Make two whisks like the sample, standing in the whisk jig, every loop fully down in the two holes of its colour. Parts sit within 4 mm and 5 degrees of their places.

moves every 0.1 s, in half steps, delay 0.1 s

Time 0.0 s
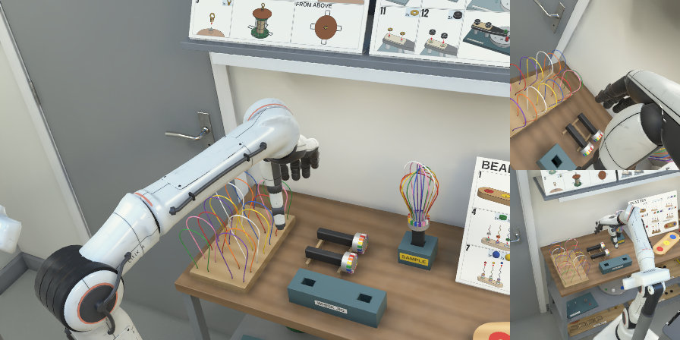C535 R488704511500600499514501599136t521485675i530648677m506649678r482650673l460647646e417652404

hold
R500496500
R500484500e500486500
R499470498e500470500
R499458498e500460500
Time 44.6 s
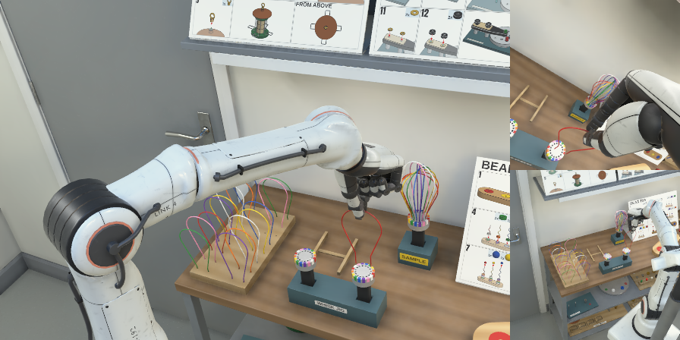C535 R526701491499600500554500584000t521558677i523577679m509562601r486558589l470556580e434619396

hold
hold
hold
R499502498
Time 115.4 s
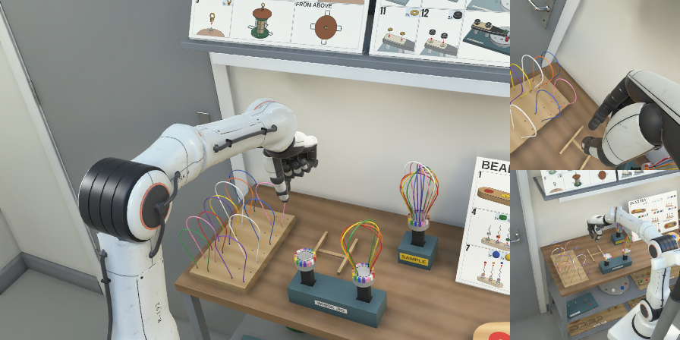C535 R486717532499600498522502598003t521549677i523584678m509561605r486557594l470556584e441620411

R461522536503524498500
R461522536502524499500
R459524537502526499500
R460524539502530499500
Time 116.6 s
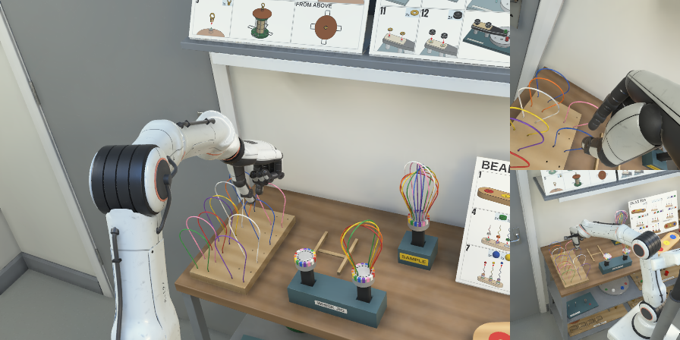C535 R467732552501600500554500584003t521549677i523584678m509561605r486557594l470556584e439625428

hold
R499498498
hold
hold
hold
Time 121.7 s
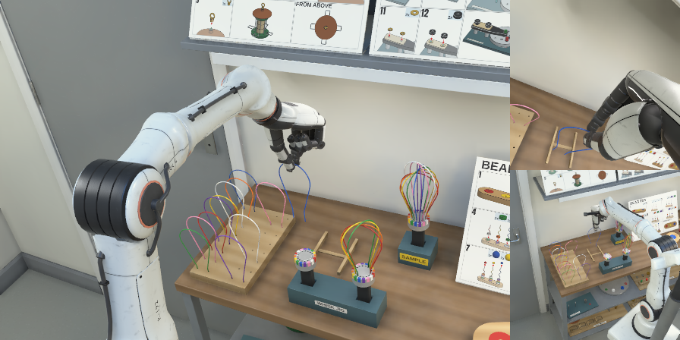C535 R494700536499600502566499575000t521557677i523578678m509561600r486558589l470557581e439620411

R545434436497552499500
R545434436497552499500
R545432436496552498500
R545432436496552498500
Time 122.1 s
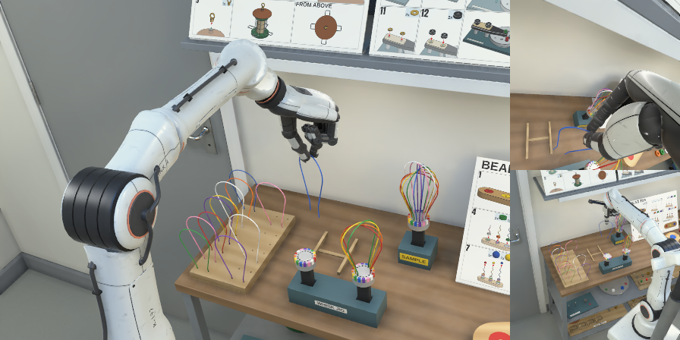C535 R504685522499600502589500545000t521557677i523578678m509561600r486558589l470557581e437619405

R545432436496552500500
R545434436496550500500
R543440440496548500500
R535454450497544499500
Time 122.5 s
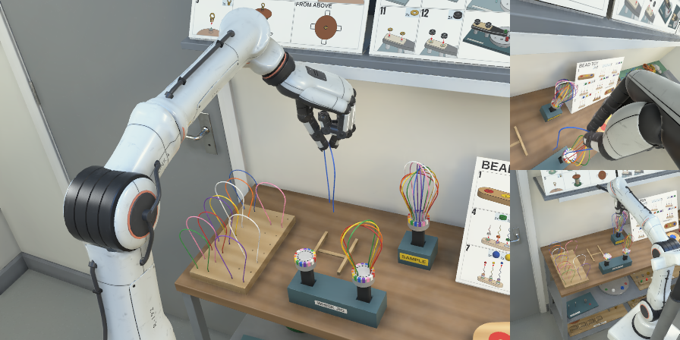C535 R515669507500600502600500504000t521557677i523578678m509561600r486558589l470557581e438619405

R531472459497538499500
R531488459496528500500
R534498456496520500500
R530504460497514499500
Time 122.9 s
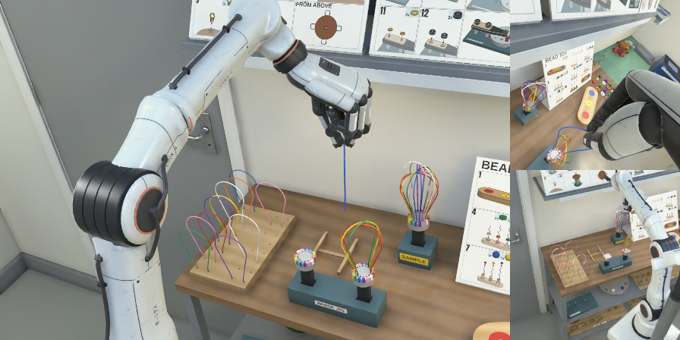C535 R522664497499600502598501479000t521557677i523578678m509561600r486558589l470557581e440620408

R518508472497512499500
R510508482497508499500
R507506489499504498500
R505500492499502498500
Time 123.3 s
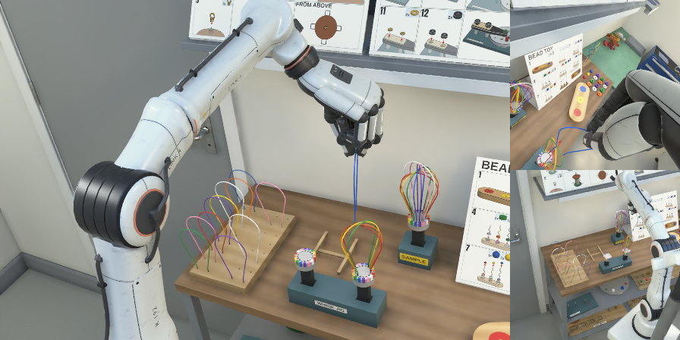C535 R526665492499600501596501472000t521557677i523578678m509561600r486558589l470557581e441620408

R501498497
hold
hold
hold
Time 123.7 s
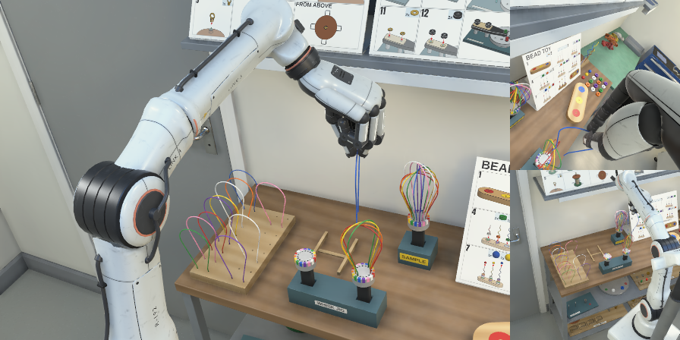C535 R526665492500600501596500471000t521557677i523578678m509561600r486558589l470557581e441620408

hold
hold
R499500498
hold
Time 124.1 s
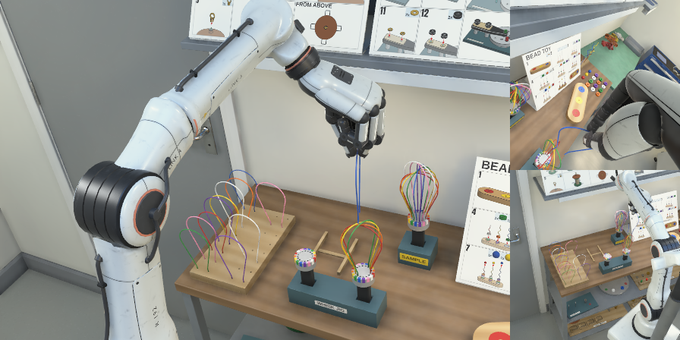C535 R526665492500600501596500471000t521557677i523578678m509561600r486558589l470557581e441620408

hold
hold
R499502498t501503499i500497499l500500499
R499506498501500497500i501496499m500501498r500501498l500500498
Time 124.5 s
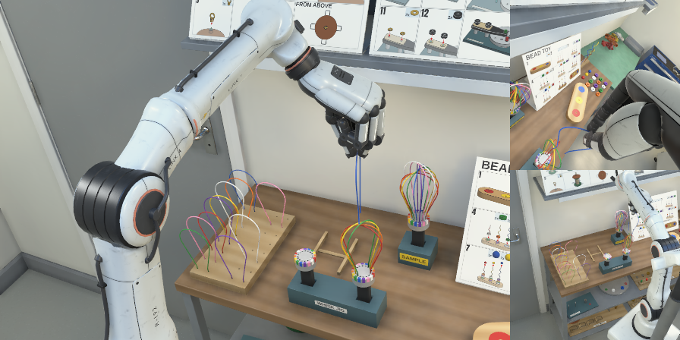C535 R526665492500600501596500472000t521557677i523578678m509561600r486558589l470557581e441620408

R499508498501498497500
R499506498t501503499
R499506498499498498500
R499508498501498497500
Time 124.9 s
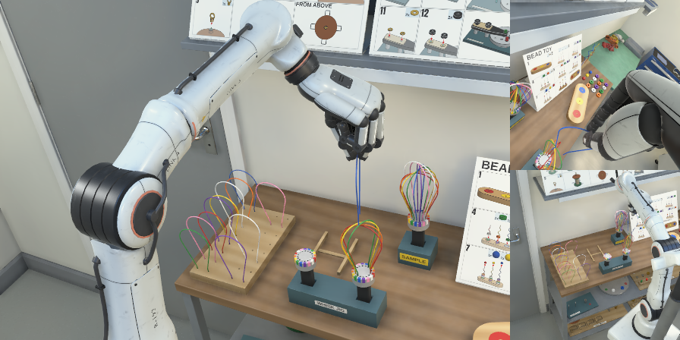C535 R526667492501600501596499473000t522557676i523577678m509562598r486558587l469557579e440620407

R499514498
R499520498
R499524498
R499528498500502500500
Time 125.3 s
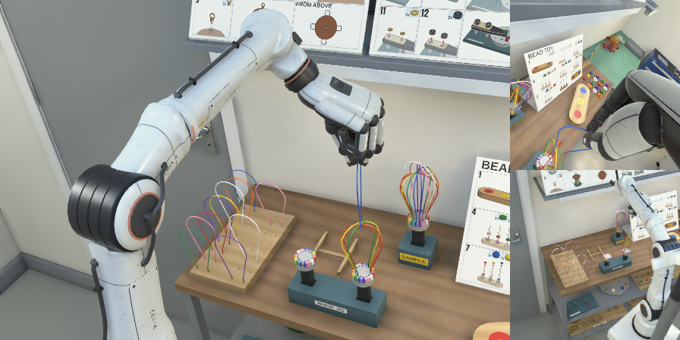C535 R526671492502600501596498473000t522557676i523577678m509562598r486558587l469557579e439619406

R499538498500506500500
R497552499500512500500
R497564499500520500500
R497572499500528500500
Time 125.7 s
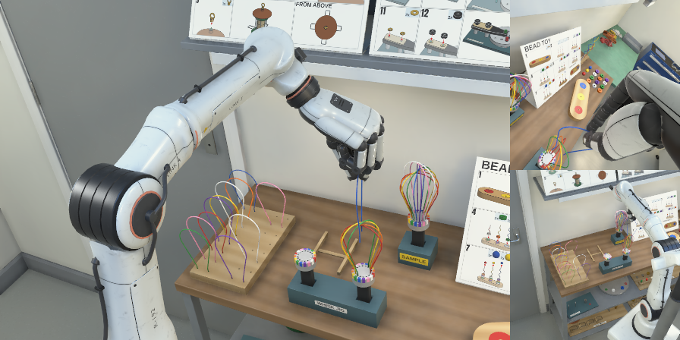C535 R526681491502600501594498467000t522557676i523577678m509562598r486558587l469557579e440619406

R497572499500528500500
R497566499500524500500
R499556498498516501500
R499542498498508501500
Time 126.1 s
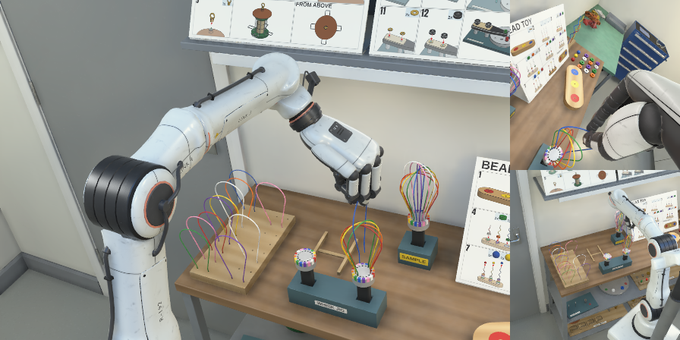C535 R525695492503600501587498451000t522557676i523577678m509562598r486558587l469557579e443621412

R499528498
R498516497
R499506498
hold
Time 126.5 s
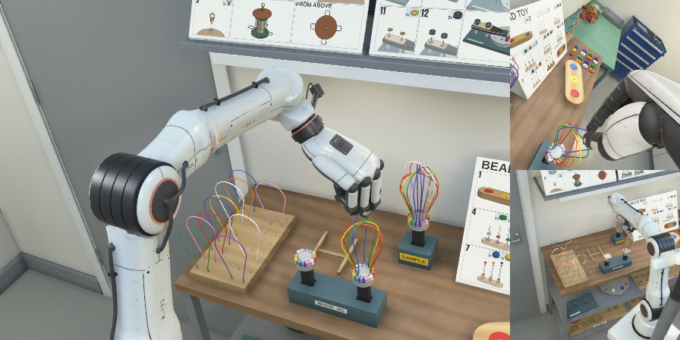C535 R525702491502600500585498448000t522557676i523577678m509562598r486558587l469557579e444621414

hold
hold
hold
hold
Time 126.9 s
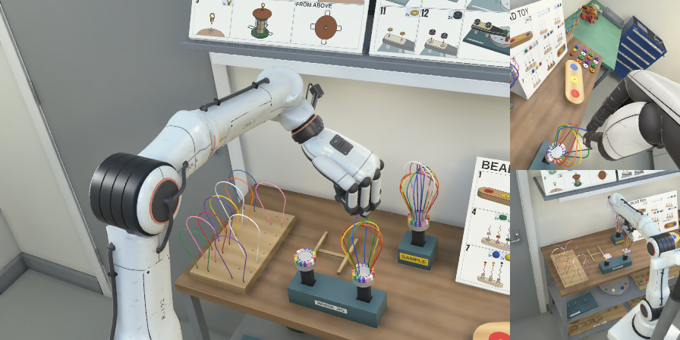C535 R525702491502600500585498448000t522557676i523577678m509562598r486558587l469557579e444621415

hold
hold
hold
R501500497
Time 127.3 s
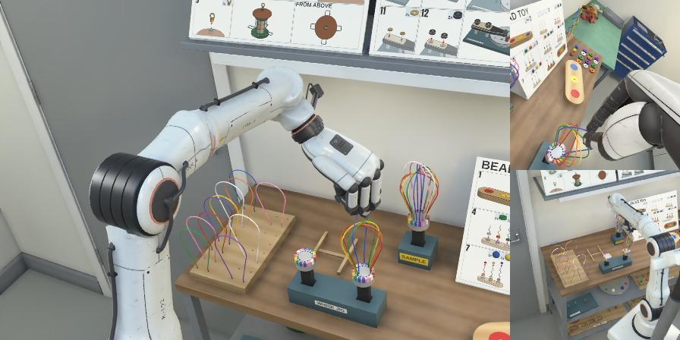C535 R525702491502600500585498448000t522557676i523577678m509562598r486558587l469557579e444621414

R501502497
hold
R501502497
R501502497
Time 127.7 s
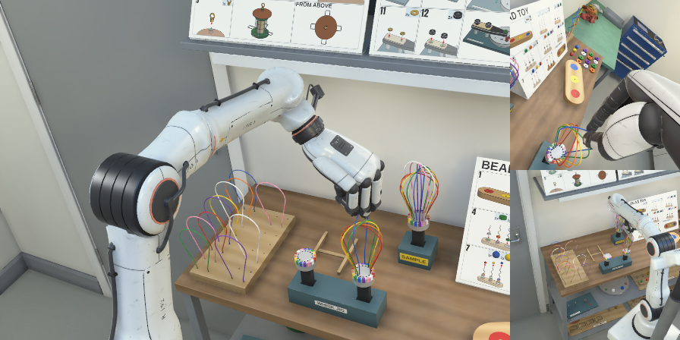C535 R525703491502600500585498448000t522557676i523577678m509562598r486558587l469557579e444621415

R501502497
R499504498
R499506498
R499506498
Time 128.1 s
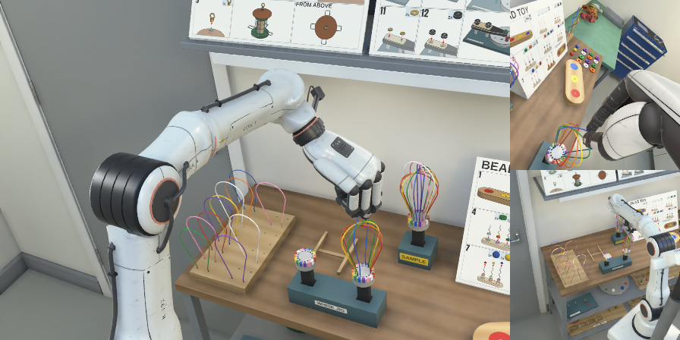C535 R526703491502600500585498448000t522557676i523577678m509562598r486558587l469557579e444621415

R499506498
R499506498
R501508497
R501510497
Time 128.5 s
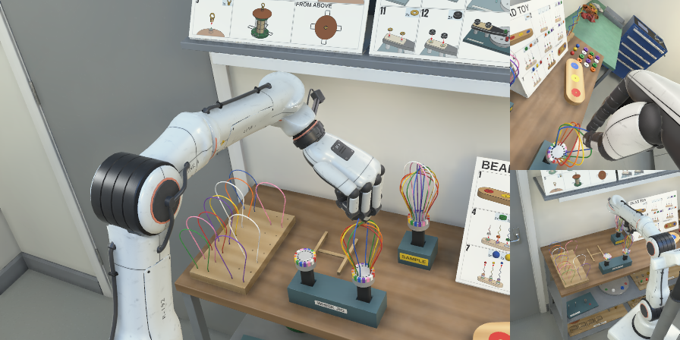C535 R525705491502600500585498448000t522557676i523577678m509562598r486558587l469557579e444621415

R501510497t500503499i500497499m500500499r500500499
R501510497t500501500i500499500
R501510497t500499500i500501500m500500501r500500501
R499506498t500499500i500501500m500500501r500500501
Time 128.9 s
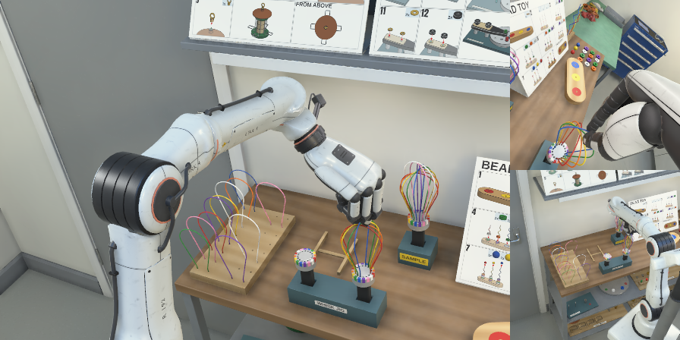C535 R526708491502600500585498448000t522556677i523578679m509563597r486558586l469557579e444621415

R499502498t500498500i500502500
R499500498t500497500i500503500
Rt500495500i499505500m500500501r500500501l500500501
Rt500495500m500500503r500500503l500500502
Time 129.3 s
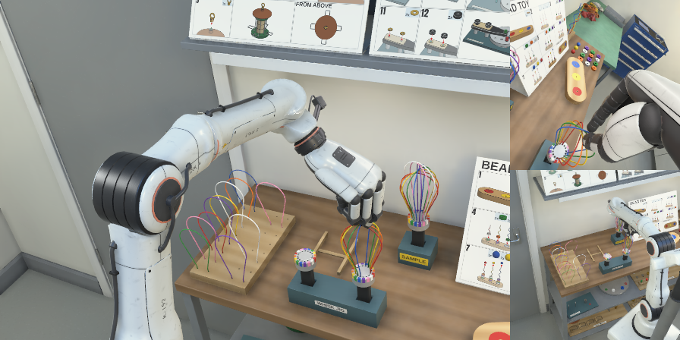C535 R526709491502600500585498448000t521554677i523580678m509563598r486558587l469557579e444622415

Rl501499503
Rm499500503r500500503l501499504
R499496498m499500503r499500503
R497478499l500500502
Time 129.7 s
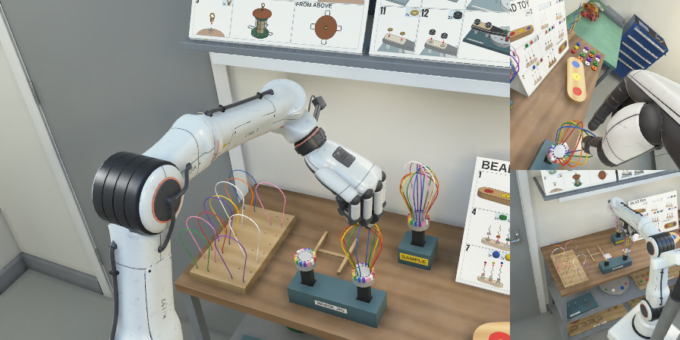C535 R526709491502600500585498448002t521550677i522584678m509562602r486558591l470555583e444622415

R491460501500498500500m500500502r500499502
R469462510500482500500m500499502
R445478522500466500500
R421492532500456500500
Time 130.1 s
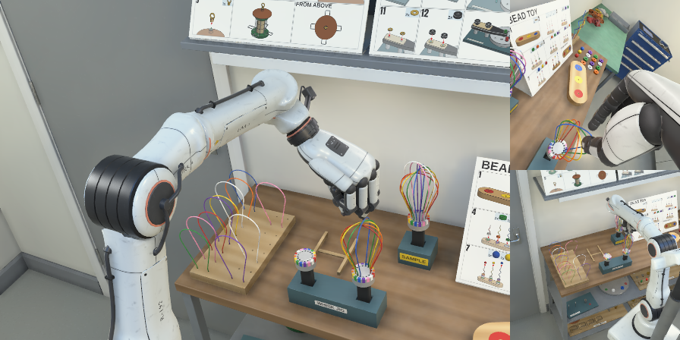C535 R523703492502600500588498452002t521550677i522584679m509562605r486557593l469556584e442621413

R407502536500452500500
R417512533500450500500
R426520529501446502500
R429530530502446503500
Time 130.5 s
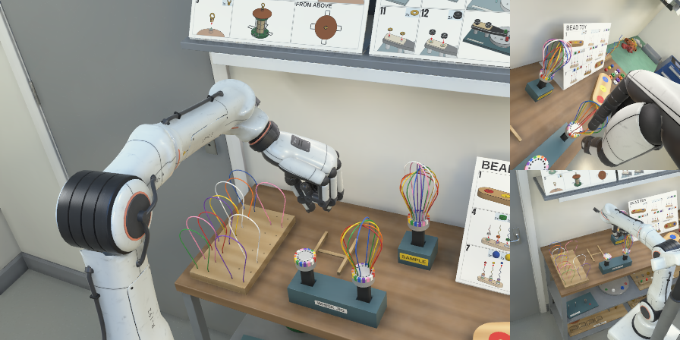C535 R503704500503600499600497491002t521550677i522584679m509562605r486557593l469556584e436619403

R425534530502448503500
R421538533501446502500
R420540534501446502500
R421538532502448503500
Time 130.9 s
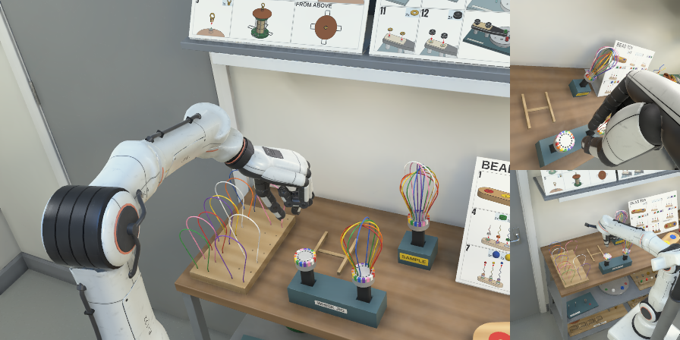C535 R489710507502600499596498527002t521550677i522584679m509562605r486557593l469556584e434619396

R420540534502446503500
R421538532502446503500
R421538532502448503500
R431534529502452503500
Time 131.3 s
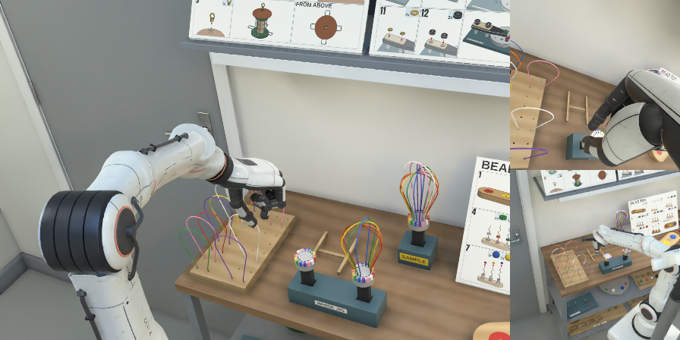C535 R469720515502600499575499566002t521550677i522584679m509562605r486557593l469556584e433619394

R444528523502458503500
R455524519502472503500
R463524516504486502500
R466526514
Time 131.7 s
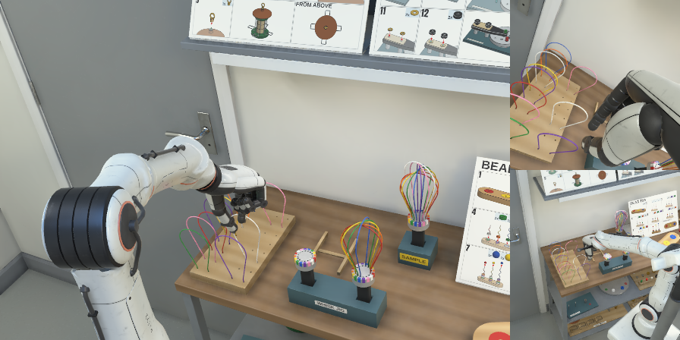C535 R457726520501600499555500583002t521550677i522584679m509562605r486557593l469556584e434619396

R471524511
R483516506501500502500
hold
hold
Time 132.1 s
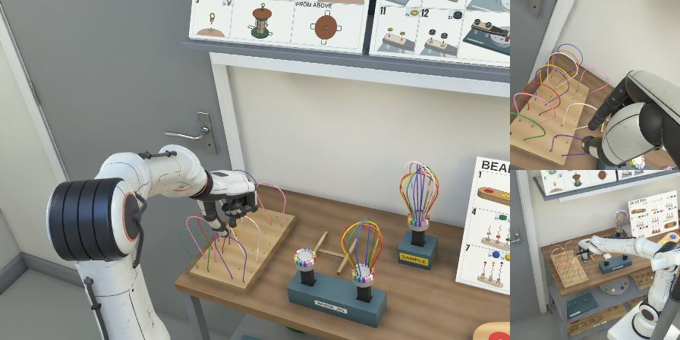C535 R452731522501600500554499584002t521550677i522584679m509562605r486557593l469556584e434619399

hold
R500498500
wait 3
R497506492
R495514484
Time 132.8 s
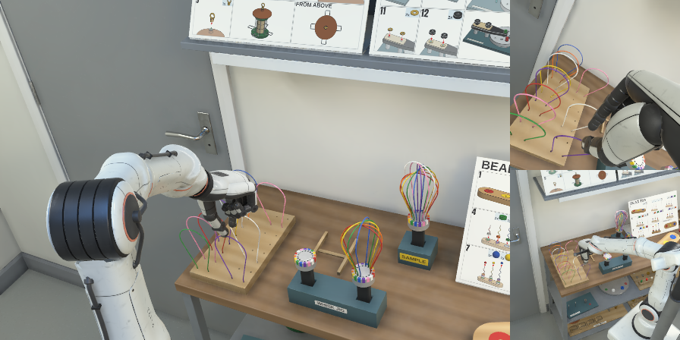C535 R452731522500600500554499584002t521550677i522584679m509562605r486557593l469556584e434619399

R495516484
R496516490
R500516496498500501500
R499512498
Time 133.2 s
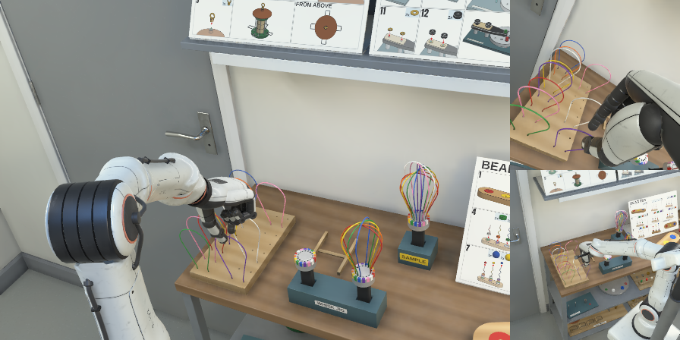C535 R451734520501600501554499584002t521550677i522584679m509562605r486557593l469556584e434619399

R500504500
R502500499
hold
Rt500505500i501494500
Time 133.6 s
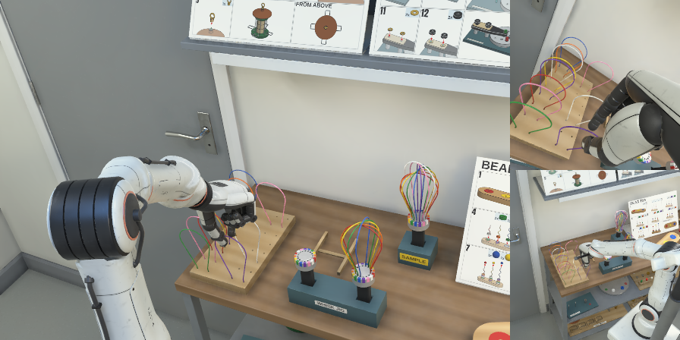C535 R451736520500600500554500584002t521550677i522584679m509562605r486557593l469556584e434619400

hold
Rt500505500i501493500
Rt500504500i501494500
Rt500504500
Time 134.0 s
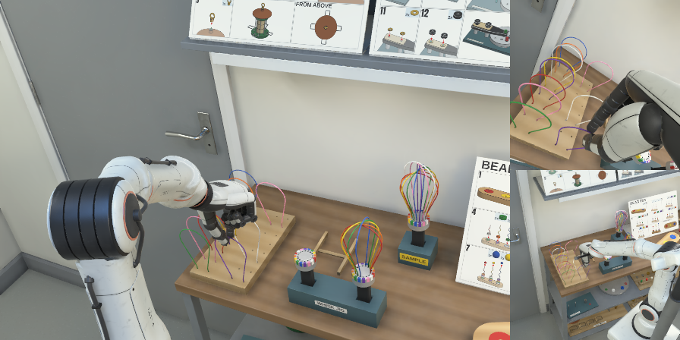C535 R451736520500600500554500584000t522554677i523578679m509562605r486557593l469556584e434619400

Rt500501500i500497499
Rt500502499i500496499m500500498r500500498l501500499
Rm500500496r500500497l501500498
Rr500501497l501501497
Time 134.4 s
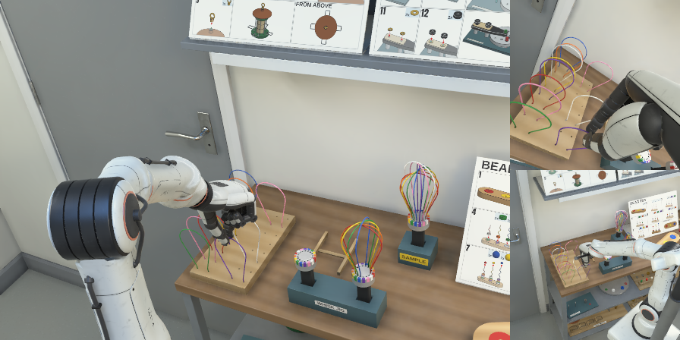C535 R451736520500600500554500584000t521555677i523576679m509562605r486557593l469556584e434619400

Rm500500497r500501497
R501500502
R502500503
R505498504
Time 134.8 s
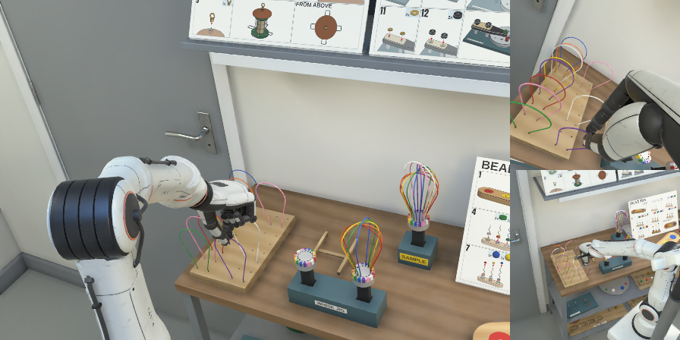C535 R451736520500600500554500584000t521554677i523575679m509562601r486558589l470557581e434619400

R504496502
R501494502
R500490500
R502484499
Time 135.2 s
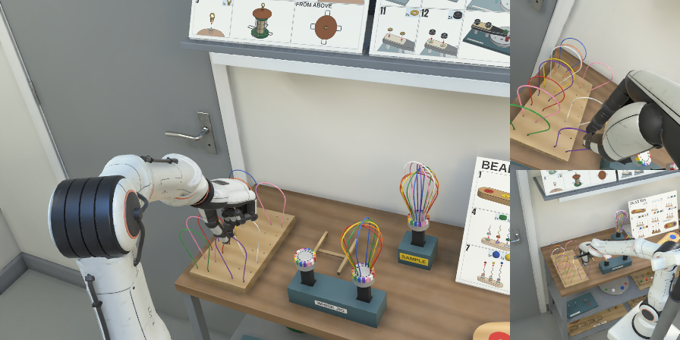C535 R451735521500600500554500584000t521554677i523575679m509562600r486558589l470557581e434619401

R502476499
R501466497
R504458495
R510456494
